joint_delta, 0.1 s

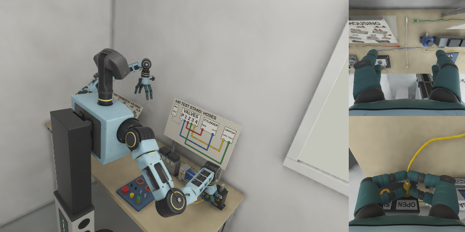R joints -12 51 9 104 -129 84 94, 405 -443 49, 17 0 -99, -4 100 -1, 0, tips 19 -5 108, 19 7 109, -19 10 108, -19 -9 106. L joints 105 46 -77 82 -82 115 -51, 503 262 406, 0 0 -100, 0 -100 0, 112, tips 19 66 131, 19 -66 131, -19 -66 131, -19 66 131. Torso joints 827. Base. Camera -399 -767 856, 72 57 -39, 66 -73 15

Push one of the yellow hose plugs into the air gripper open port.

R520501485488499502499500t500507495i500489492m500492494r500507495 L499497499495498499497500 B500500500
